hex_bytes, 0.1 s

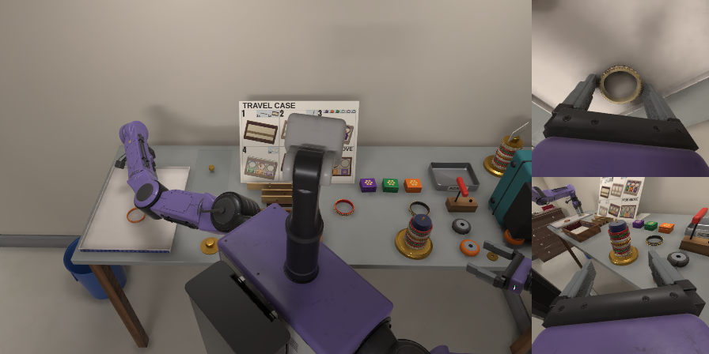R 576 981 641, -69 21 69, 71 0 71, 94. L -467 1080 1075, 0 100 0, -68 0 73, 83. Base. Camera 1858, -2 71 70, 100 2 0

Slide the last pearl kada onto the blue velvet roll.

8008008008008008000008077F980280080080026A800800800
